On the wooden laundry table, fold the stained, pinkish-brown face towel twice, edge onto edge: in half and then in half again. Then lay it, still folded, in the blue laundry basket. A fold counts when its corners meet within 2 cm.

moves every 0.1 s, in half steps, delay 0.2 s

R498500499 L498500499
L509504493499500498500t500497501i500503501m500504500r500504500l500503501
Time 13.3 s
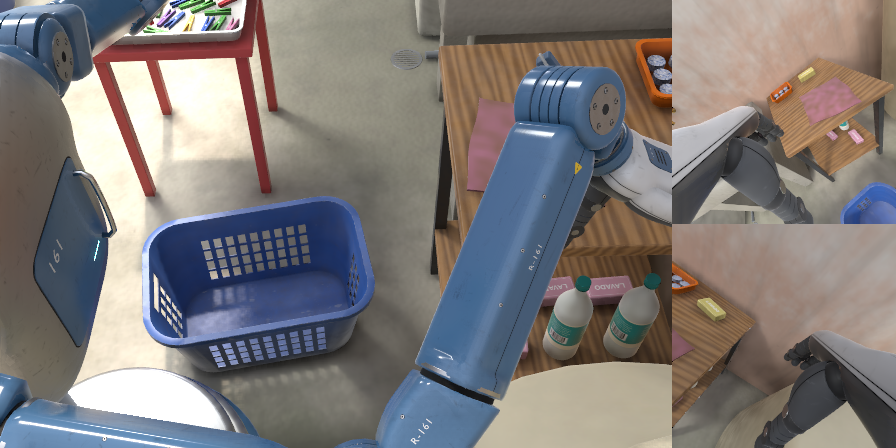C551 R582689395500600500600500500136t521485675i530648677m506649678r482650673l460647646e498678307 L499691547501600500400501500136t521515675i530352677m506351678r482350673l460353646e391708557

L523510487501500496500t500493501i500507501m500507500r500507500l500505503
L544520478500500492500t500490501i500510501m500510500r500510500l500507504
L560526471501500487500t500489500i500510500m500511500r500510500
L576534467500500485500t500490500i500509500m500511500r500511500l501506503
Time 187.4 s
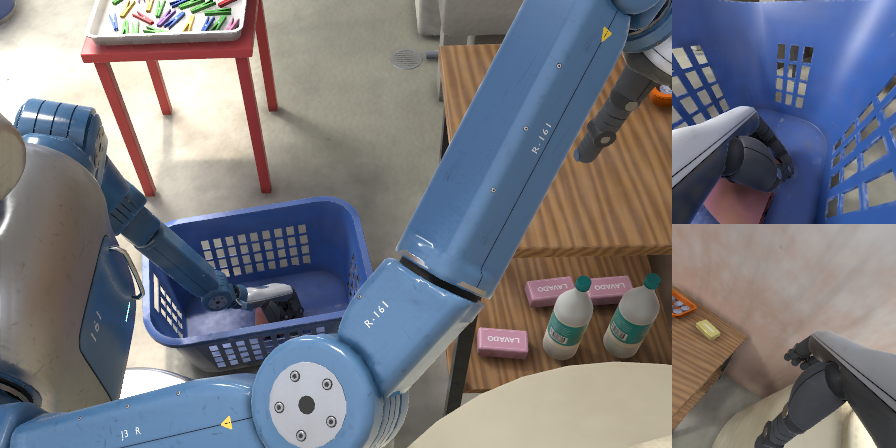C551 R582649395500600500600500500136t521484675i530648677m506649678r482650673l460647646e492652323 L452949514543582461437496422000t522441675i524425677m509438592r486442582l470442574e365800506

L498490501t500497499i500503499
L500490500t500498499i500502499r499498499
L501492502t500499500i500501500m500500501r500499501l501500501
Lt500499500i500501500m500501503r500500502l501501502
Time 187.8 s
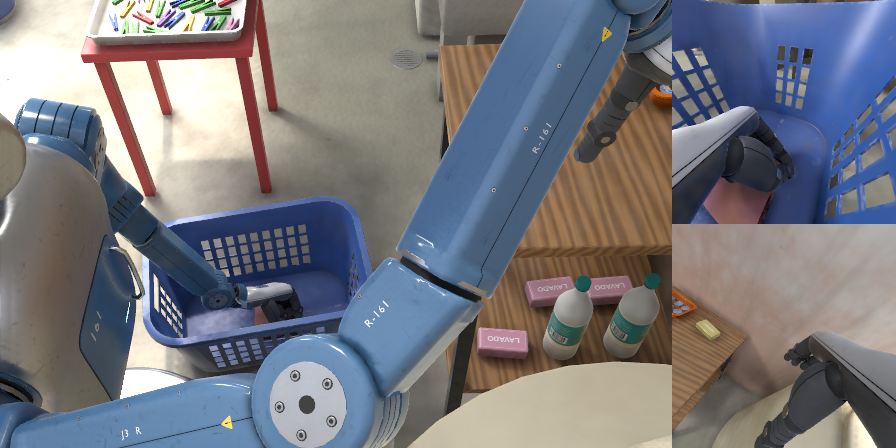C551 R582649395500600500600500500136t521484675i530648677m506649678r482650673l460647646e492652323 L451948514543582461437496422000t521442675i523425677m509436590r486440580l469441572e363799507

Lm500501504r500501503l501501503
Li500501500r500501503l501501503
Lt501500500m500501503r500501503l501501503
Lt499512501
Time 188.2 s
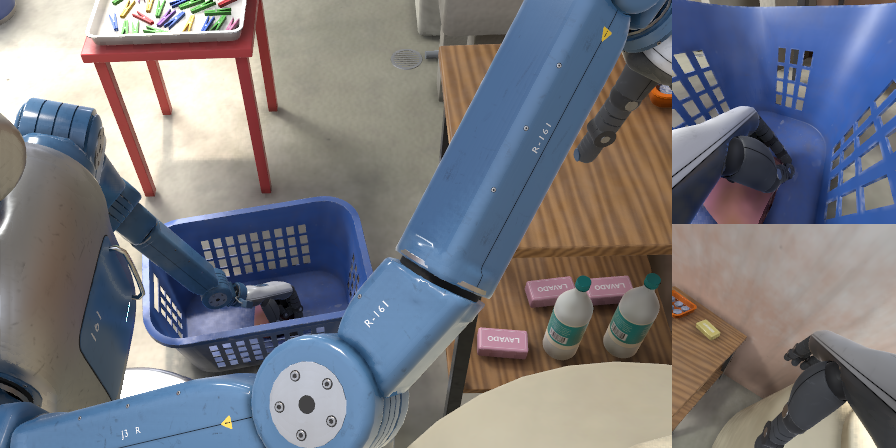C551 R582649395500600500600500500136t521484675i530648677m506649678r482650673l460647646e492652323 L452947514543582461437496422000t521443676i523424678m509437593r486440582l469442575e362799507

hold
Lm500500501
Li500499500
hold
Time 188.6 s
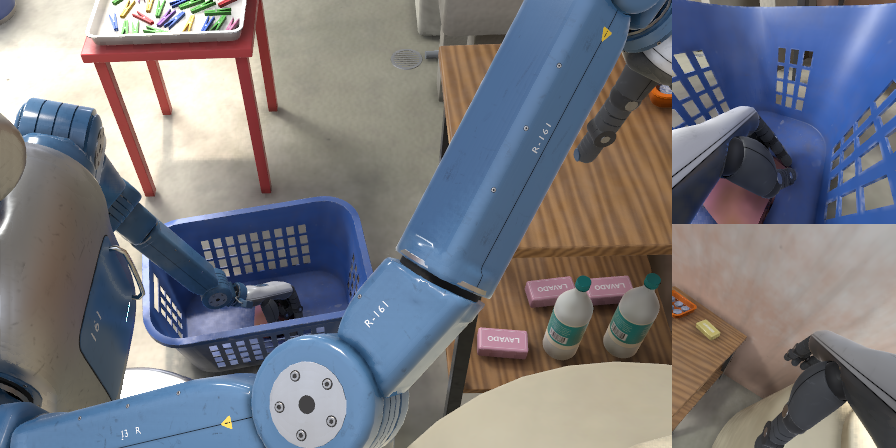C551 R582649395500600500600500500136t521484675i530648677m506649678r482650673l460647646e492652323 L452947514543582461437496422001t520453677i523425678m509438595r486441585l470443577e362799507

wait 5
L499484498
L498466501502502499500
L493456512507508502500
L491458521509516504500
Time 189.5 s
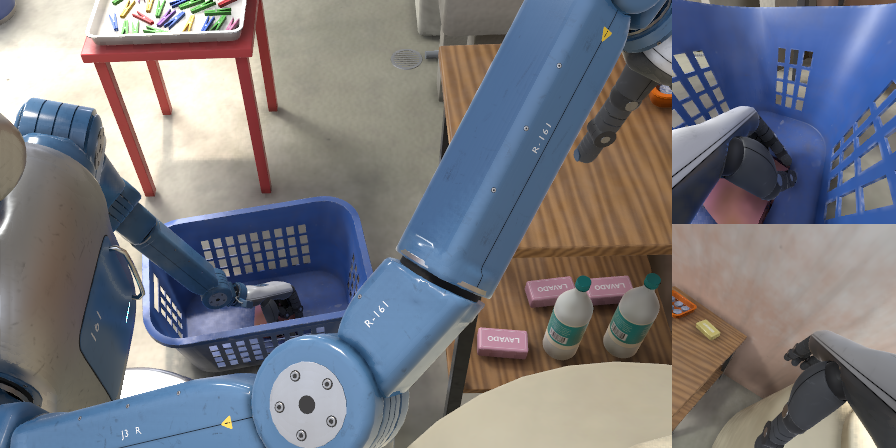C551 R582649395500600500600500500136t521484675i530648677m506649678r482650673l460647646e492652323 L452946514543582461437496422003t520455677i523424678m509438596r486441585l470443577e361798508

L489466528511520503500
L488476526511520503500
L492488515
L500494506502504499500
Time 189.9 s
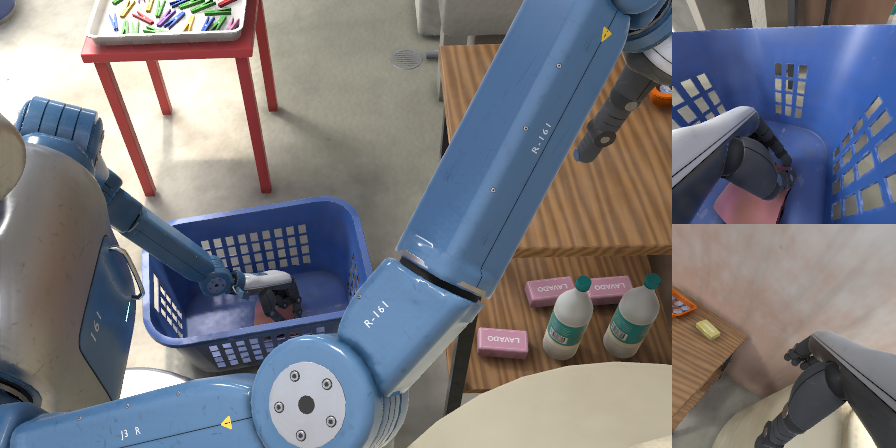C551 R582649395500600500600500500136t521484675i530648677m506649678r482650673l460647646e492652323 L450938517537585463431499428003t520455677i523424678m509438596r486441585l470443577e352793513

hold
L500500500
L498500501500502500500
L498500509504510501500
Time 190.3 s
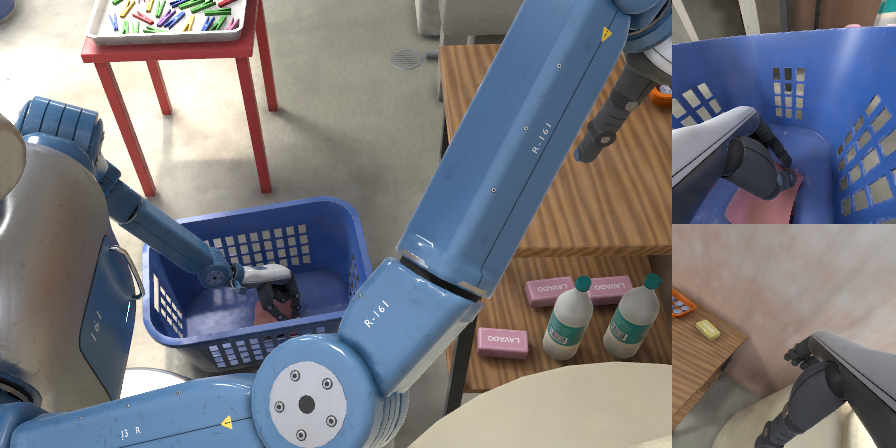C551 R582649395500600500600500500136t521484675i530648677m506649678r482650673l460647646e492652323 L449936519534587464427500432003t520455677i523424678m509438596r486441585l470443577e352790516

L500498516509518504500
L501498525514526505500
L499498525516532506500
L498498530518536505500
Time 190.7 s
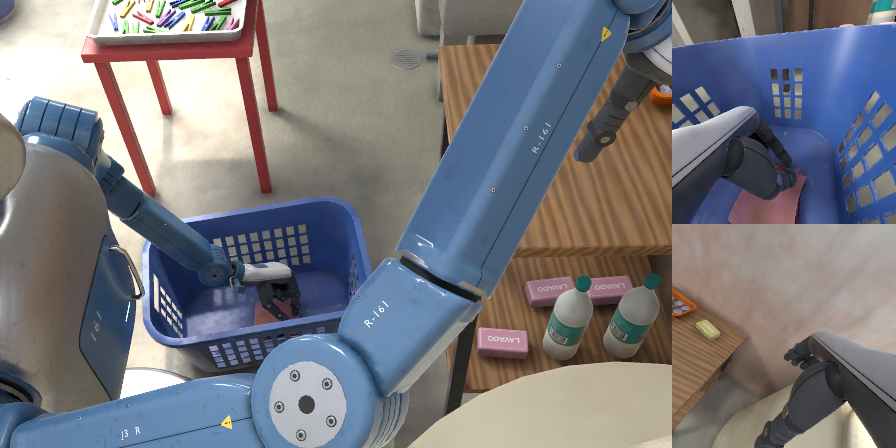C551 R582649395500600500600500500136t521484675i530648677m506649678r482650673l460647646e492652323 L449936521531588465423502436003t520455677i523424678m509438596r486441585l470443577e354789519

L500496529517536508500
L498496530517534508500
L498496530516534506500
L497498526516536506500
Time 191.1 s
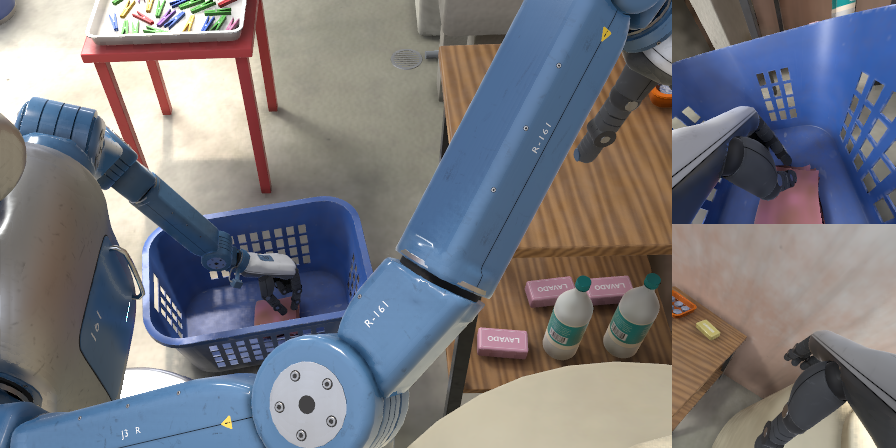C551 R582649395500600500600500500136t521484675i530648677m506649678r482650673l460647646e492652323 L447936526520593470410505457003t520455677i523424678m509438596r486441585l470443577e361784527

L499498525518536505500
L499502525518534505500
L494508524518532503500
L498508521516526500500
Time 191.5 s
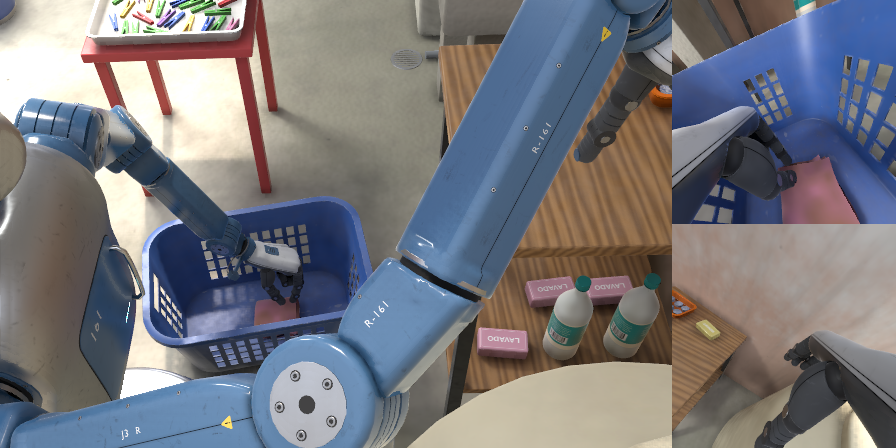C551 R582649395500600500600500500136t521484675i530648677m506649678r482650673l460647646e492652323 L447936533510597478402505480003t520455677i523424678m509438596r486441585l470443577e369780534

L497510511512520499500
L497506505506512500500
hold
L500500500
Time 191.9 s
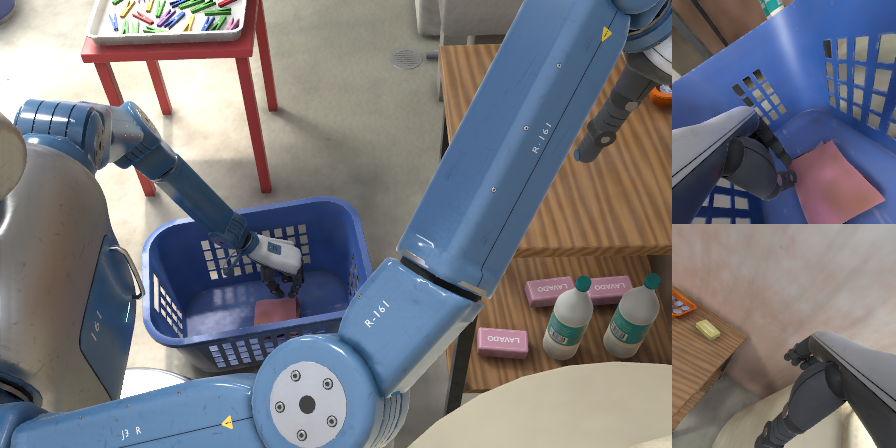C551 R582649395500600500600500500136t521484675i530648677m506649678r482650673l460647646e492652323 L445938537505599488400505500003t520455677i523424678m509438596r486441585l470443577e374779535

hold
L500502500502498499500
L499506498504492499500
L499512496508488500500
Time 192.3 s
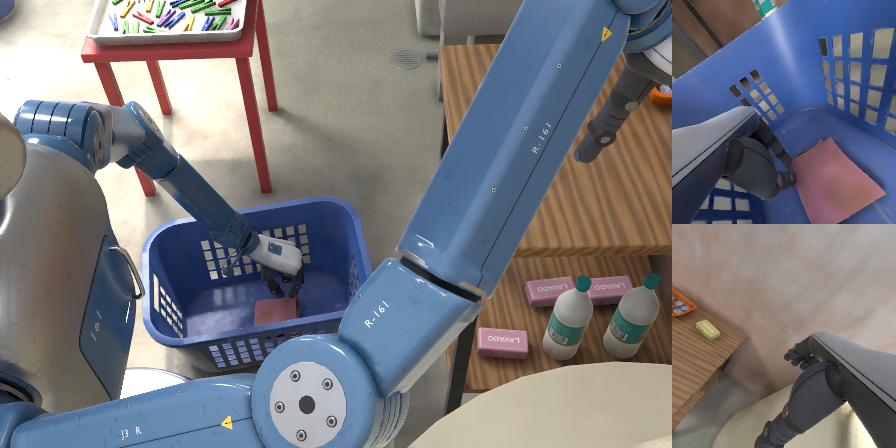C551 R582649395500600500600500500136t521484675i530648677m506649678r482650673l460647646e492652323 L445938537505599489400505502003t520455677i523424678m509438596r486441585l470443577e375779536

L501514498510486499500
L498514501512486497500
L497514503512482497500
L495514504510478499500
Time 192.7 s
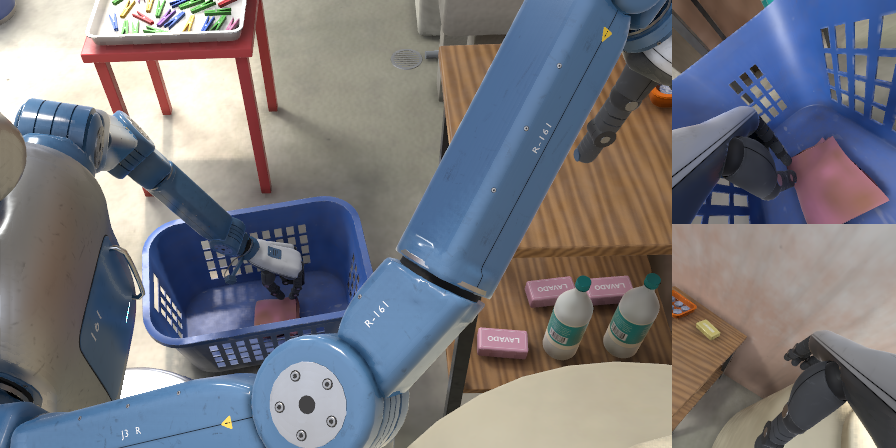C551 R582649395500600500600500500136t521484675i530648677m506649678r482650673l460647646e492652323 L446941537506600494400505494003t520455677i523424678m509438596r486441585l470443577e369782532

L498512507509478502500
L498514507508480500500
L500514506508480500500
L497514503508482500500
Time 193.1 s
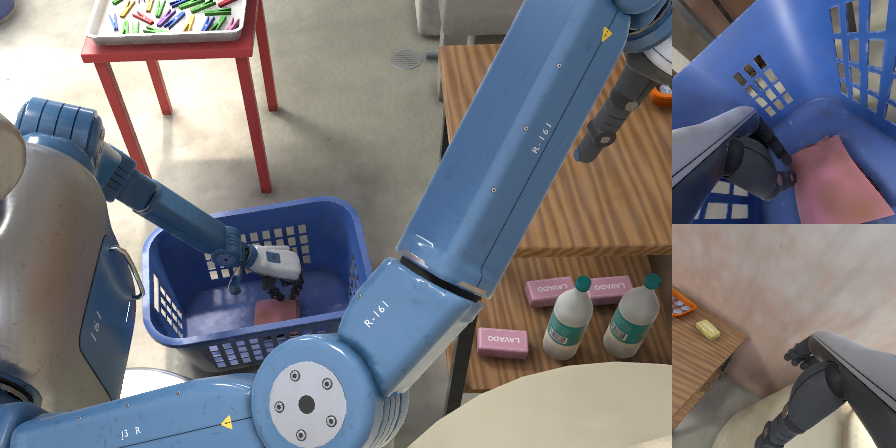C551 R582649395500600500600500500136t521484675i530648677m506649678r482650673l460647646e492652323 L445943539505600501402505481003t520455677i523424678m509438596r486441585l470443577e360789521

L495512504506486500500
L495512504504490499500
L501510502502494499500
L500508500
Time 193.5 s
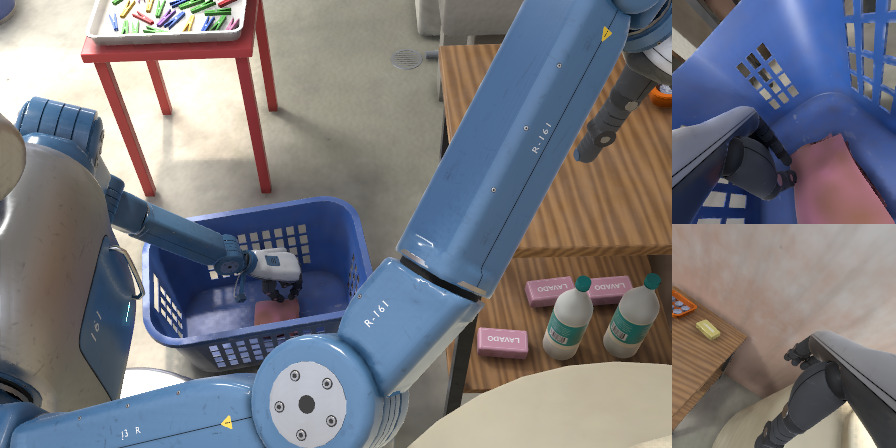C551 R582649395500600500600500500136t521484675i530648677m506649678r482650673l460647646e492652323 L445946540505600505405506470003t520455677i523424678m509438596r486441585l470443577e355797508

L500506500
hold
hold
hold
